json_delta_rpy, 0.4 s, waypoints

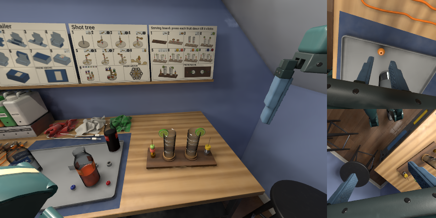R 337 -101 406, 0 0 -100, 0 100 0, 110. L 75 743 85, 0 -1 -100, 81 59 0, 34. Base. Head 26 29. Camera 111 40 510, 79 38 -48, 43 -90 0

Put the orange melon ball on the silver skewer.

{"right": {"position": {"x": 0.1, "y": 0.0, "z": -0.1}}, "left": {"position": {"x": -0.8, "y": 0.2, "z": -30.2}, "rotation": {"roll": 0.4, "pitch": -0.1, "yaw": -2.7}}}
